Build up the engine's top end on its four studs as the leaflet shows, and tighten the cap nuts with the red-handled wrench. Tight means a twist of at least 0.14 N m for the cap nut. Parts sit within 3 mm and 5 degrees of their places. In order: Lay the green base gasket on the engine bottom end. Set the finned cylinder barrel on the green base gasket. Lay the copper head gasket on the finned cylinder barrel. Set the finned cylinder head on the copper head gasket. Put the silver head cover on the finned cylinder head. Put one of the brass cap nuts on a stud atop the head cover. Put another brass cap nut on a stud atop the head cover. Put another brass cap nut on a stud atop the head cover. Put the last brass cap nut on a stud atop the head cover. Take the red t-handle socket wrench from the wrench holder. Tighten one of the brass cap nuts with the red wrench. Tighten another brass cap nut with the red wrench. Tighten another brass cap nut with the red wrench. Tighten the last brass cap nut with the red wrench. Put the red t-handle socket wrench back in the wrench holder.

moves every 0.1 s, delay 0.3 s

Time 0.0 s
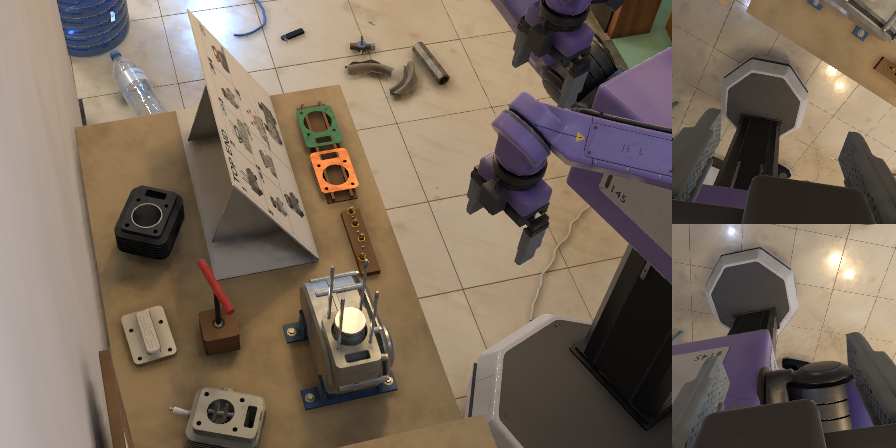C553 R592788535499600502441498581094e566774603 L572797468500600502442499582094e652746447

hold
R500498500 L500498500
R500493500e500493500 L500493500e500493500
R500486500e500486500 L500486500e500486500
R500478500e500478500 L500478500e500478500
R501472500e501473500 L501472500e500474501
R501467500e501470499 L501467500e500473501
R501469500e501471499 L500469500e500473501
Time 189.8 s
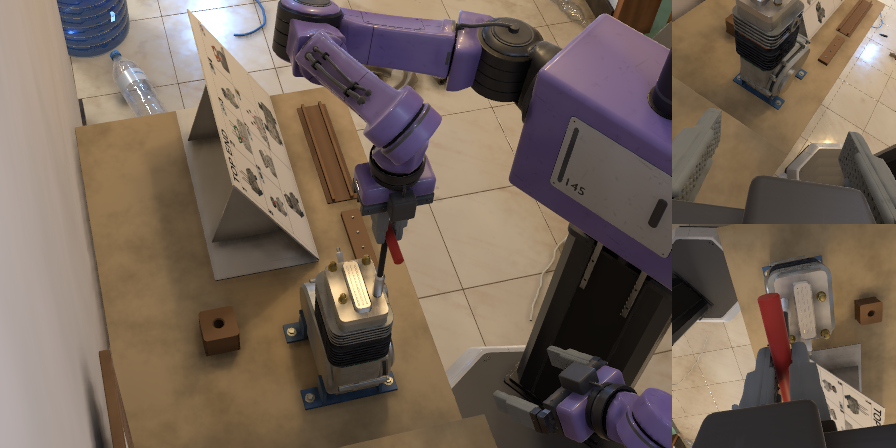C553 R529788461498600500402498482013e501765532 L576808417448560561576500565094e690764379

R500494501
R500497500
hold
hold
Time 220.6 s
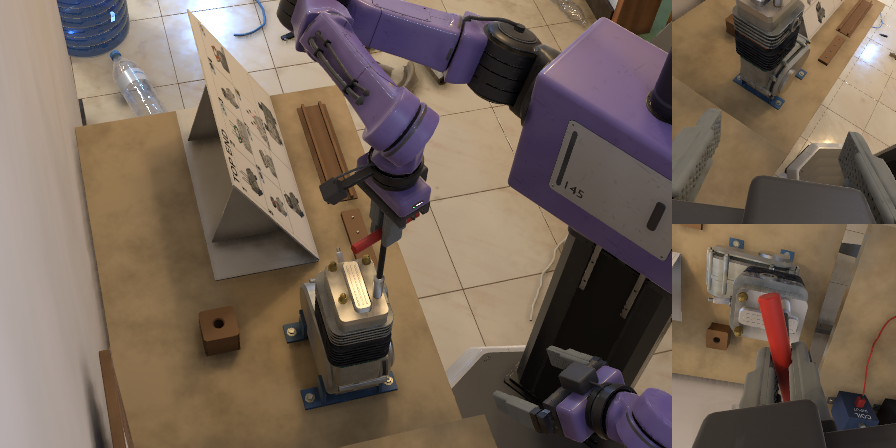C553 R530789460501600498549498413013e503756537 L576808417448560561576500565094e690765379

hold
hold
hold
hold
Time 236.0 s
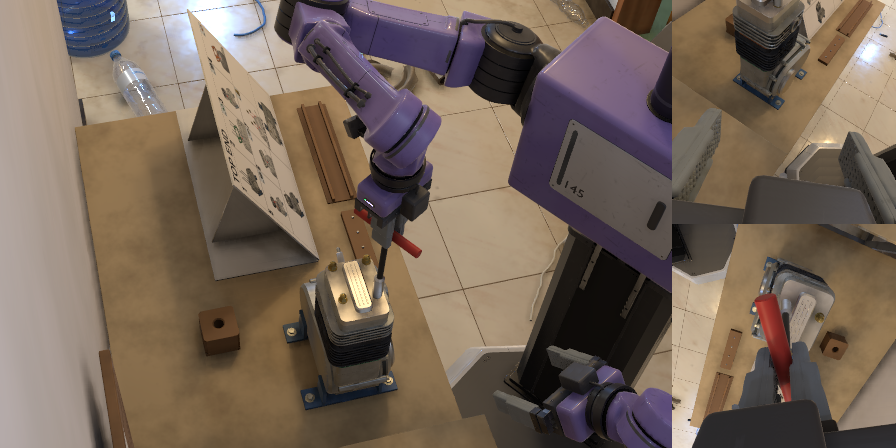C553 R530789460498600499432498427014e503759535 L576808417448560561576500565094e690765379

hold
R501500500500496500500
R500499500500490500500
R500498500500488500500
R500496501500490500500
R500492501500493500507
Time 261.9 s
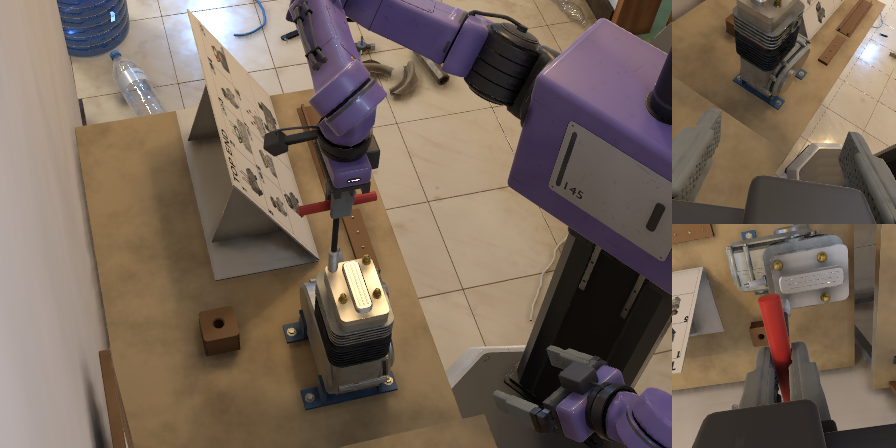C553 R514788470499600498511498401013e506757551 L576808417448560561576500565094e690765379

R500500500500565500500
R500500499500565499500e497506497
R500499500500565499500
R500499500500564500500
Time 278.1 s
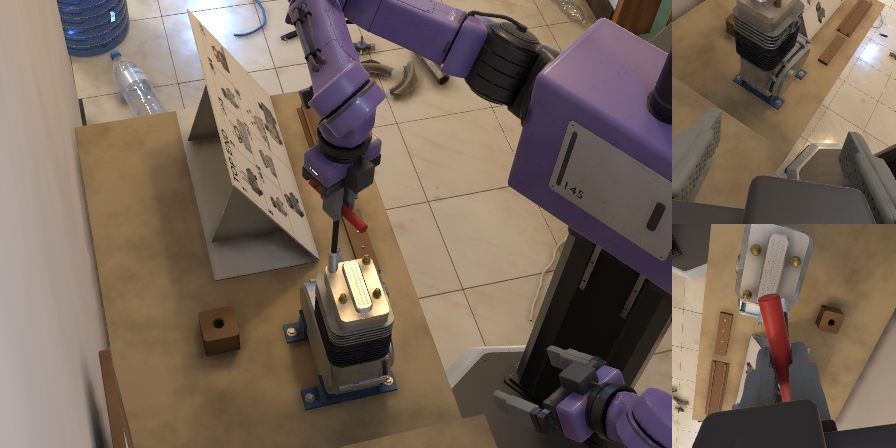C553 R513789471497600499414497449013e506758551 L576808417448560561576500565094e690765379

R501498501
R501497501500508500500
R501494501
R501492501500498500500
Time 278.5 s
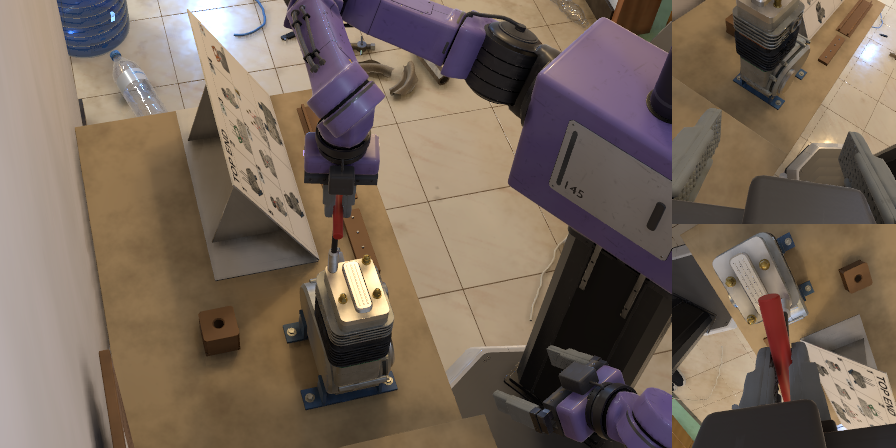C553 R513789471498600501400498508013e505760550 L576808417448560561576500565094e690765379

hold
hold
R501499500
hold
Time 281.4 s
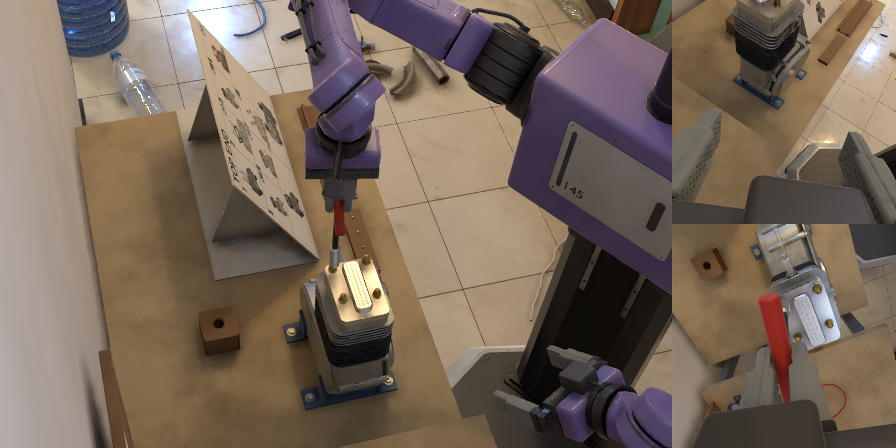C553 R515787471502600500597498525013e508753552 L576808417448560561576500565094e690765379

R501500499500435500500e500499500
R501500499500435500500
R501500500500436500500
R501500500500437500500
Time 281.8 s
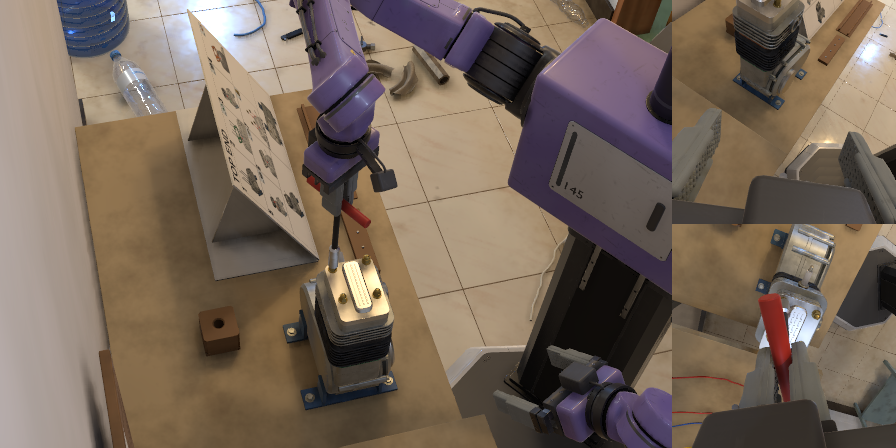C553 R515787471502600502553498585013e509751552 L576808417448560561576500565094e690765379

R501499500501445500500
R501499500501456500500
R500499499500473500500
R500500499
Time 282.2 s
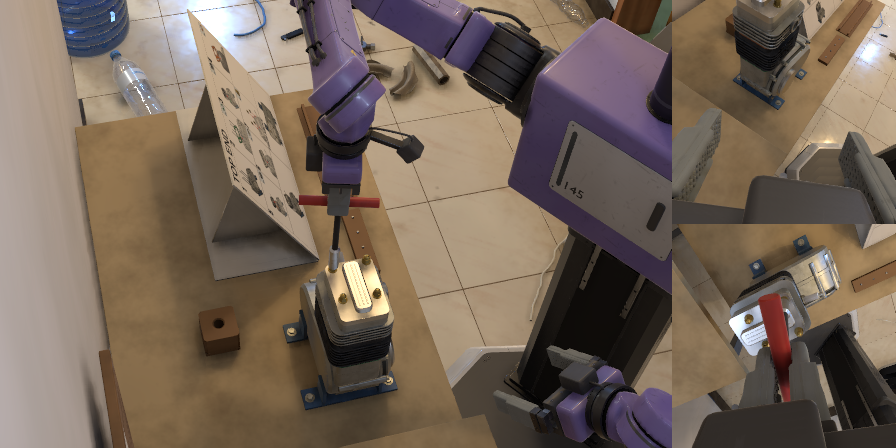C553 R514787472500600502481498598013e509750552 L576808417448560561576500565094e690765379

R500502500
R501504501
R501505501
R501505501
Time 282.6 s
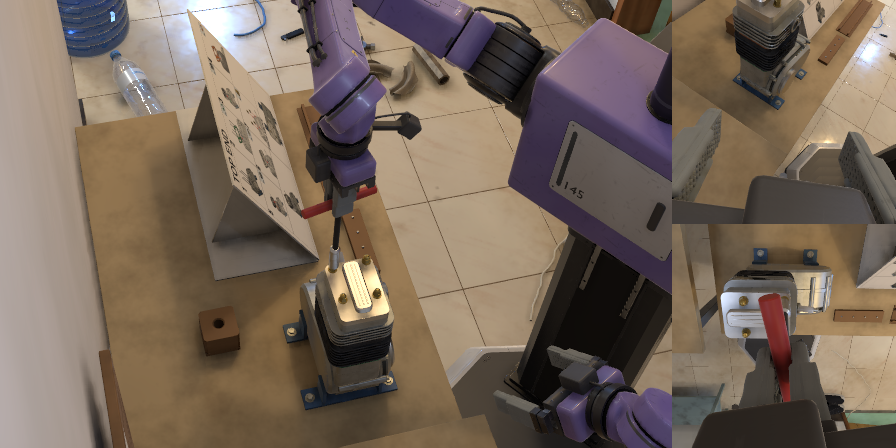C553 R514787471499600502452498588013e509750552 L576808417448560561576500565094e690765379

hold
R501502500501500499500
R501500500
hold
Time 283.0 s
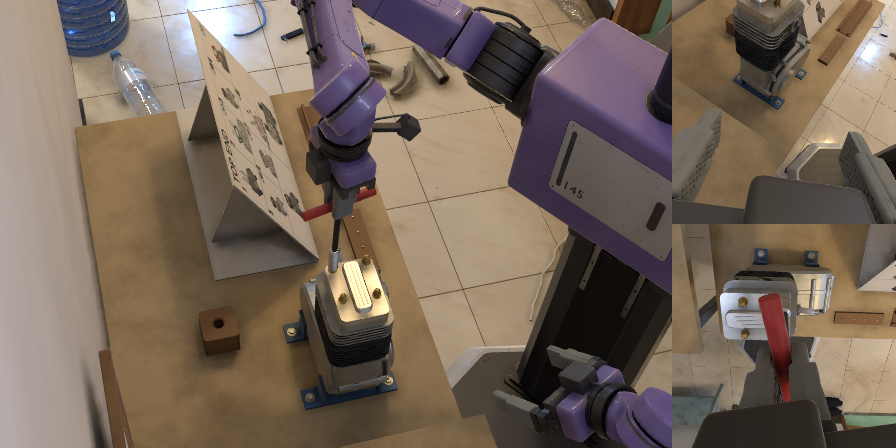C553 R514789472499600502452498588013e509751553 L576808417448560561576500565094e690765379

hold
R501500501500511499500
R500500501500523499500
R500500501500540500500
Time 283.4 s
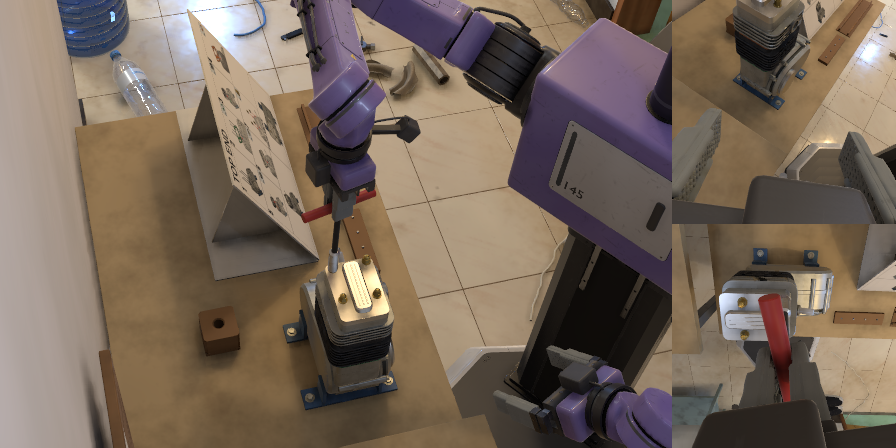C553 R514789472499600503452497588013e509751553 L576808417448560561576500565094e690765379

R500500500500553500500
R500500500500561500500
R500500501500564500500e497506499
R499500501500564500500
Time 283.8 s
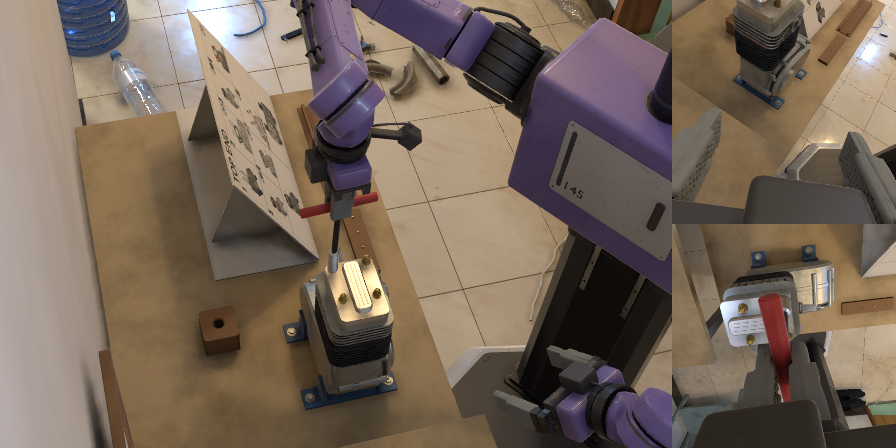C553 R514789472500600502480498598013e509751553 L576808417448560561576500565094e690765379

R499500501500564500500
R500500501500564500500
R500500501501565500500
R501500501501565500500
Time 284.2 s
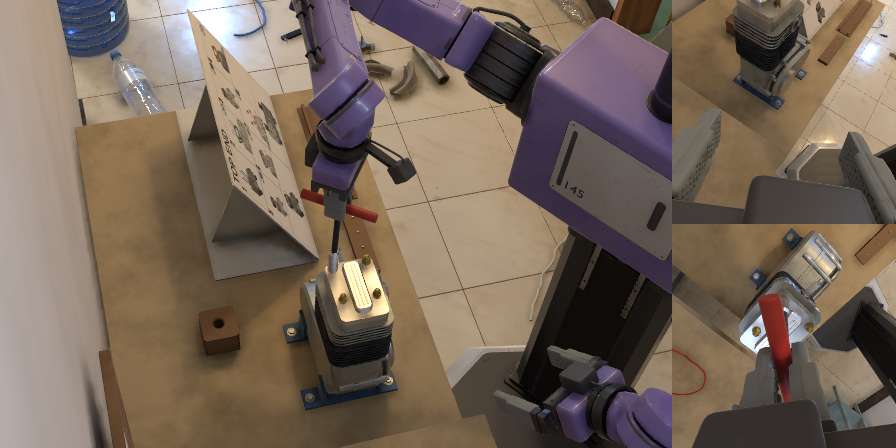C553 R515789471502600502551498586013e508753553 L576808417448560561576500565094e690765379

R500501501501565500500
R500501501500565500500
R500500501501565500500
R501499501501565500500
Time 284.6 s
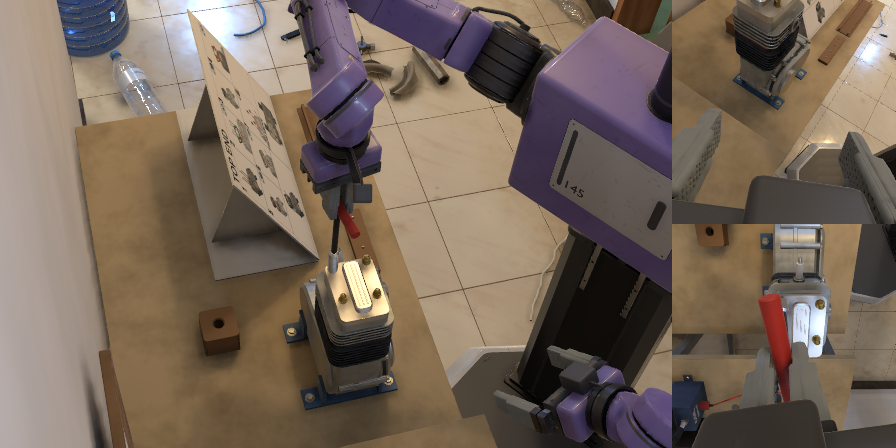C553 R515789471503600500596497528013e508754552 L576808417448560561576500565094e690765379

R501499500501564500500
R501499500501564500500e498505497
R502499500501564500500
R502499501501565500500
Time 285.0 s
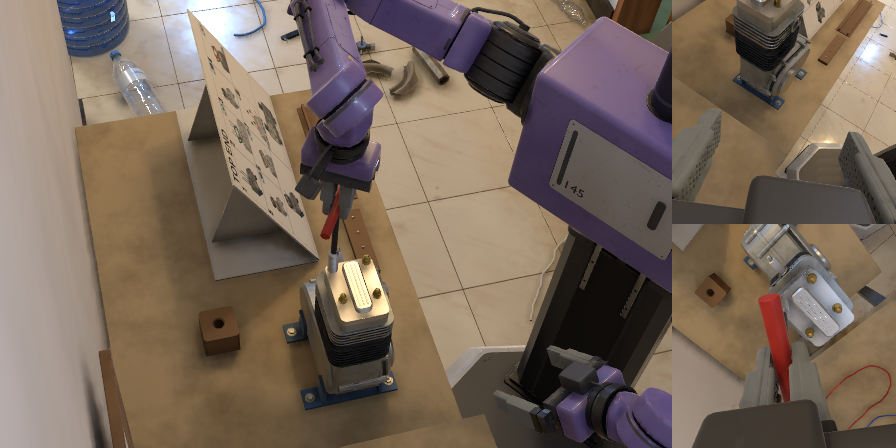C553 R514789470502600498589497454013e507755552 L576808417448560561576500565094e690765379

R502499501501563500500
R501499500501555500500
R501499500500544500500
R501499500500527500500
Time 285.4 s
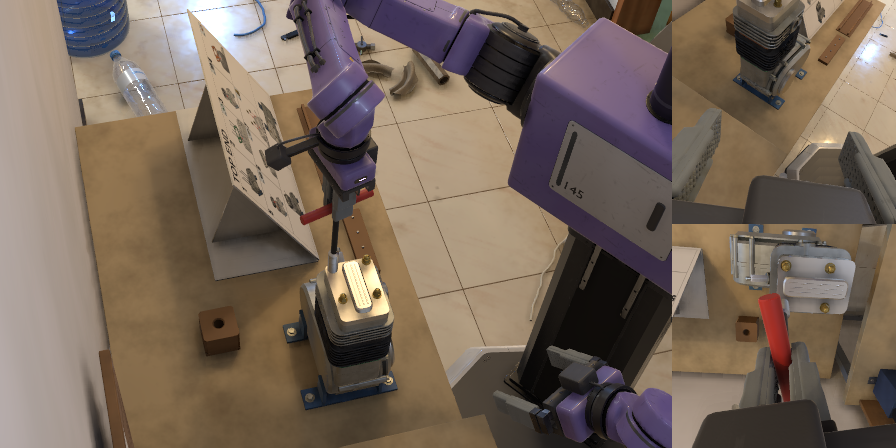C553 R514789470500600498534498406013e507756552 L576808417448560561576500565094e690765379

R501499500500514500500
hold
hold
hold
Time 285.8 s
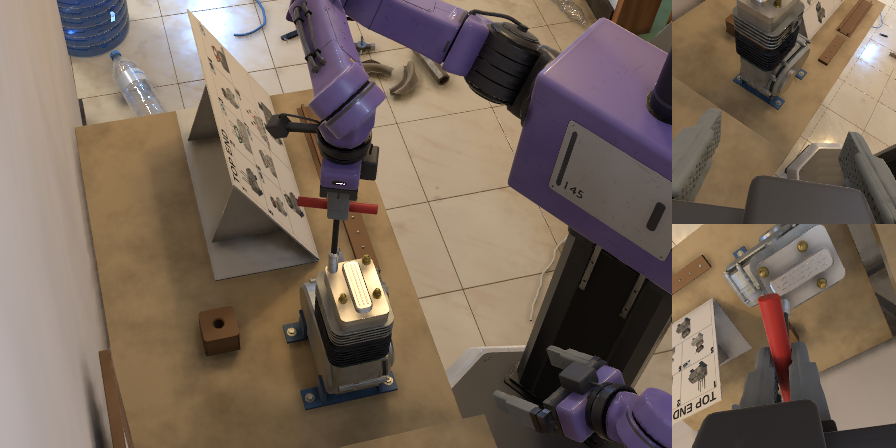C553 R514789470499600498487498401013e507757551 L576808417448560561576500565094e690765379

R500499501500507500500
R500499501500515500500
R500499501500521500500
R500499501500524500500
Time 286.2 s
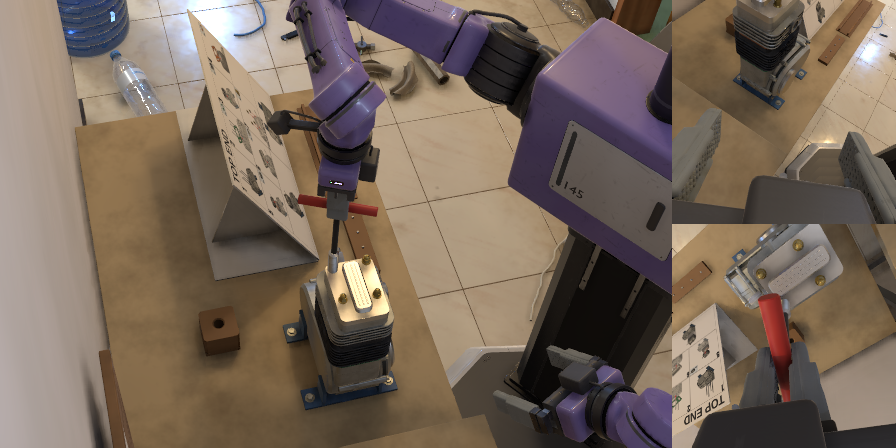C553 R514789470499600498484498401013e507757551 L576808417448560561576500565094e690765379

R500499501500524500500
R500499501501524500500
R500499500501524500500
R500499500501524500500
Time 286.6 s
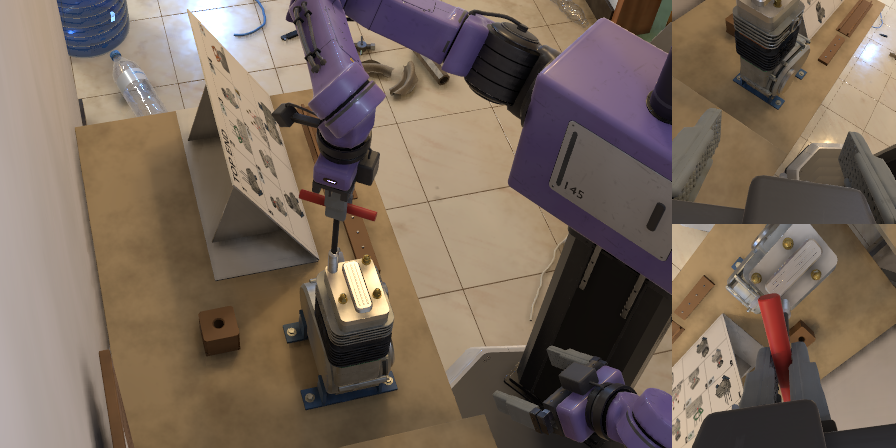C553 R513789470499600498462498408013e507757552 L576808417448560561576500565094e690765379

R501498500500524500500
R501498500500524501500
R501498500500524501500
R500498499500523501500
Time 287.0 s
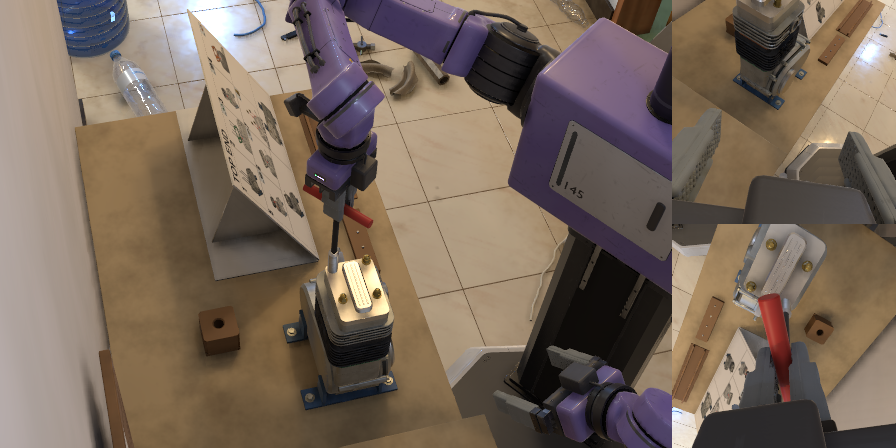C553 R513789470499600499438499422013e506757551 L576808417448560561576500565094e690765379

R500498499500516500500
R500498500500509500500
hold
hold
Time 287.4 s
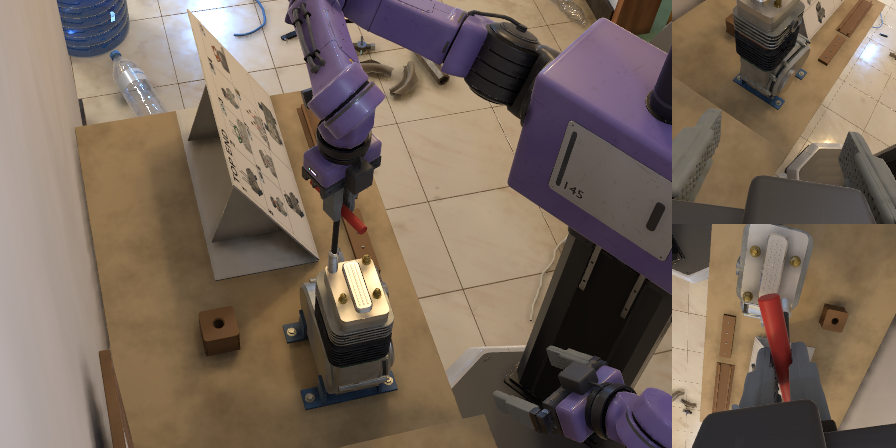C553 R513789471498600500419498441013e506758551 L576808417448560561576500565094e690765379

R501498500
hold
R501498500500504500500
R501498500500512500500
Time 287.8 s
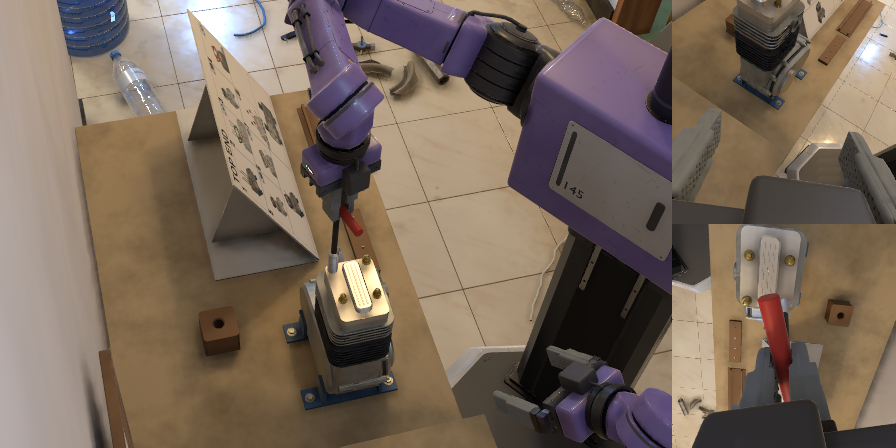C553 R513789471498600500416498445013e506758551 L576808417448560561576500565094e690765379

R501499500500519500500
R501499501500523500500
R501499501500523500500
R501499501500524500500
R501499500501524500500
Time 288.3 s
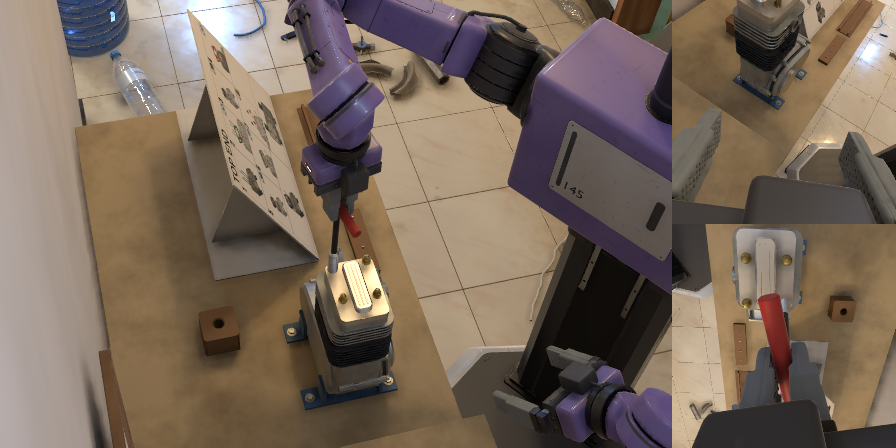C553 R513789471498600500411498454013e506758551 L576808417448560561576500565094e690765379

R501499500501524500500e498504498
R501499500501524500500
R500499500500524500500
R500499500500525500500
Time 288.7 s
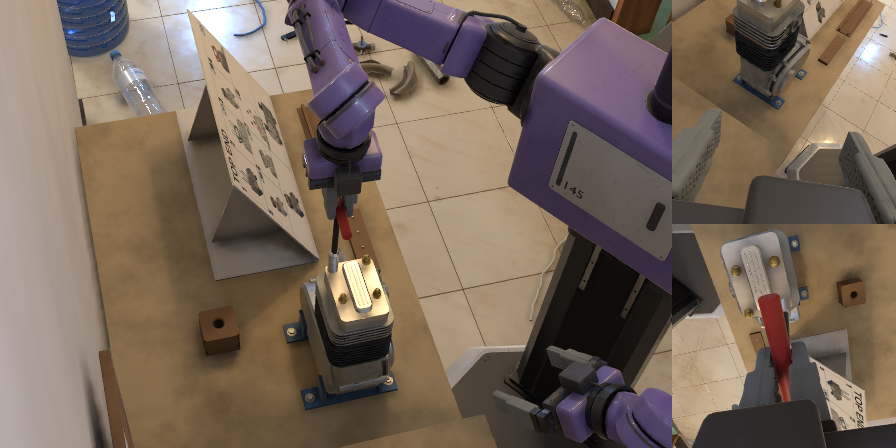C553 R513789471498600501401498483013e506758551 L576808417448560561576500565094e690765379

R500499500500525500500
R501499500500520501500
R501499500500512501500
R501499501500506500500
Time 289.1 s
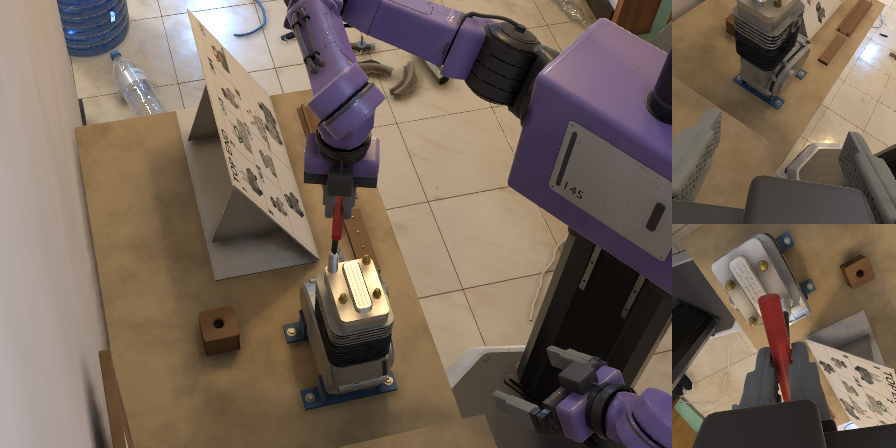C553 R513789471498600501401498511013e506760550 L576808417448560561576500565094e690765379

hold
hold
hold
R501498500501498500500
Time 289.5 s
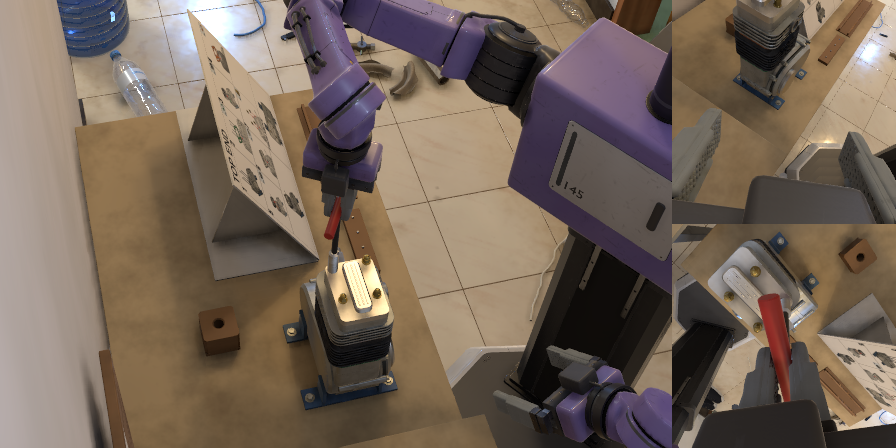C553 R513789471498600501403498525013e506760550 L576808417448560561576500565094e690765379

R501496500501495500500
R500493500
R500490501500495500500
R500493501500488501500
R501496501500476500500
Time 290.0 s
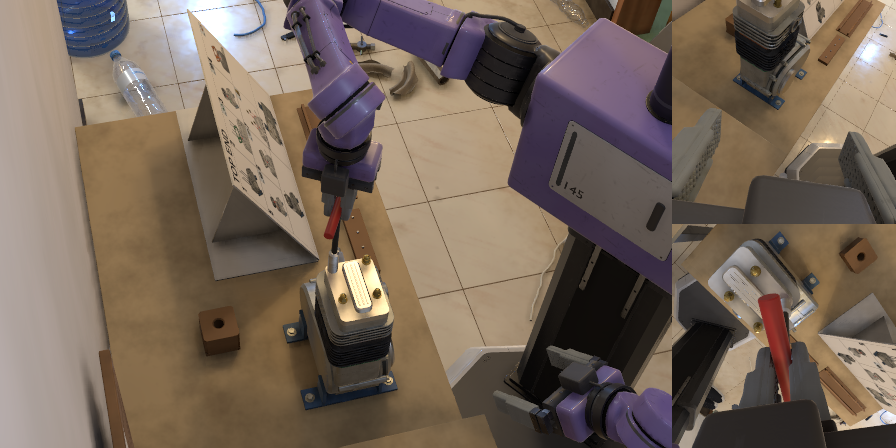C553 R513789471498600502403498523013e506759550 L576808417448560561576500565094e690765379

R501499500500461500500
R501499500500450500500
R501499500500443500500
R502499501500441500500
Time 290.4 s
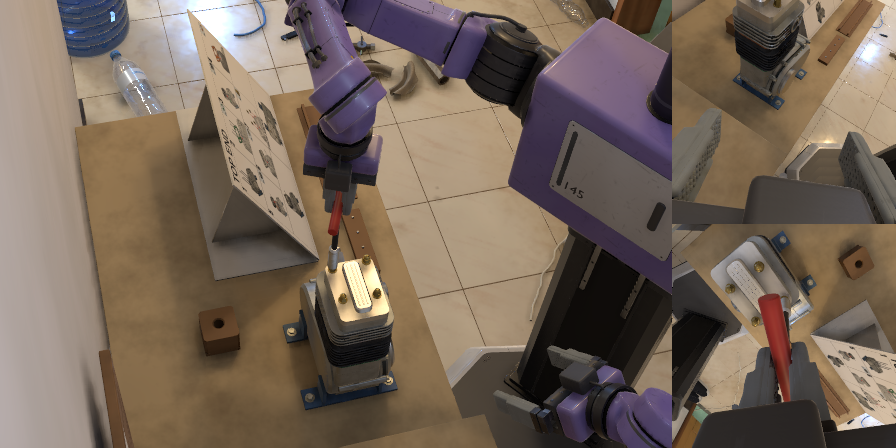C553 R513787471498600501400498505013e506758550 L576808417448560561576500565094e690765379

R501499501500440500500
R501499501500440500500
R500499501500440500500
R500499500500440500500
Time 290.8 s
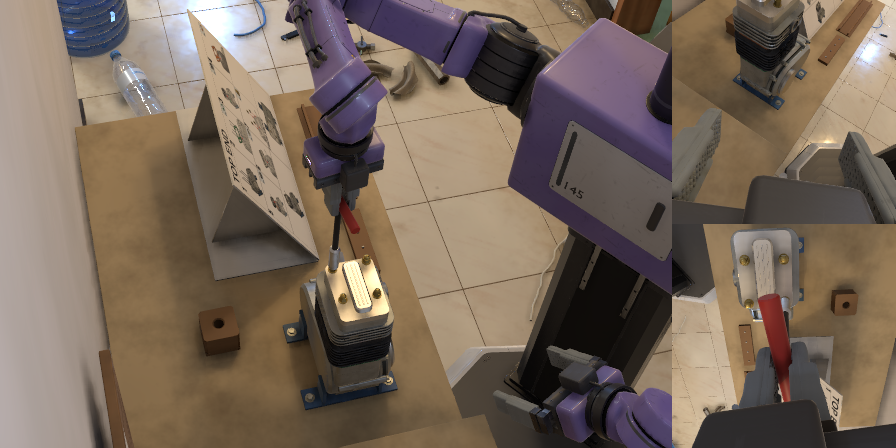C553 R514787471498600500417498444013e506757551 L576808417448560561576500565094e690765379

R499500500500439500500
R499500500500439500500
R499500501500439499500e500501502
R499499501500440499500
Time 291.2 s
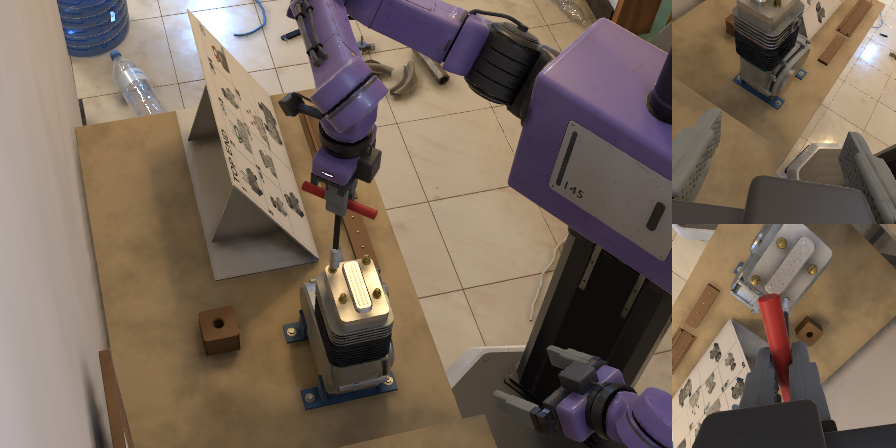C553 R514787470498600498474498404013e507755551 L576808417448560561576500565094e690765379

R499499501500440499500
R499499501500440500500
R499500501499440500500
R500500500499441500500
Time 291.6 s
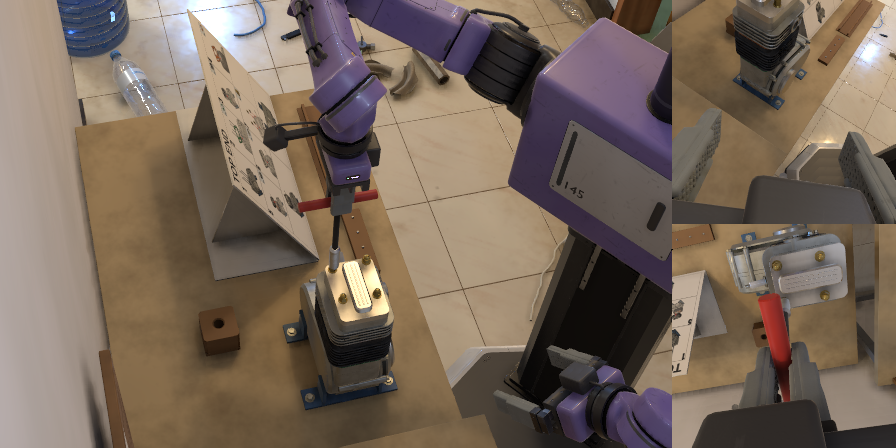C553 R514787470500600498543498410013e507755551 L576808417448560561576500565094e690765379

R500500500500448500500
R500499500500458500500
R500500500500473500500
hold
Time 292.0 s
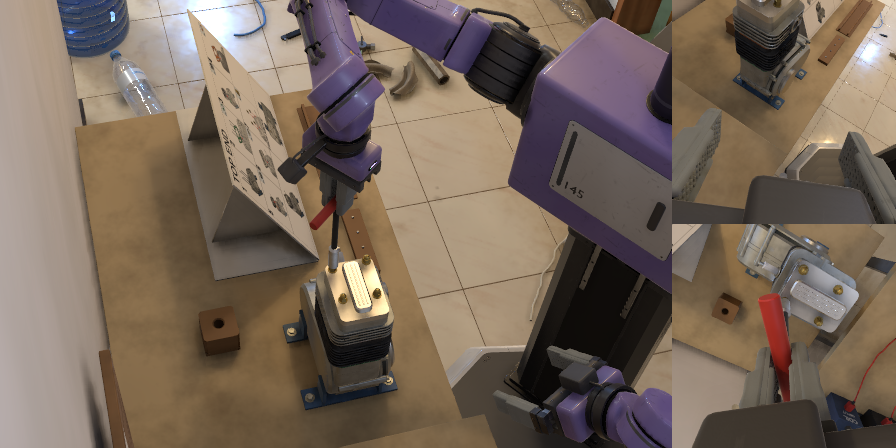C553 R514787470502600498591498458013e508754552 L576808417448560561576500565094e690765379

R500502500
R500503500
R500504500
R500504500501500500500
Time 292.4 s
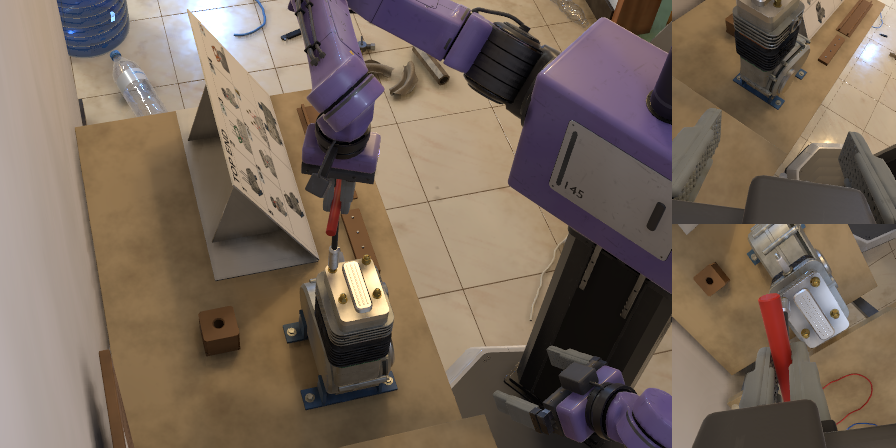C553 R515787470502600499599498488013e508753552 L576808417448560561576500565094e690765379

R500504500
hold
R501501500
hold
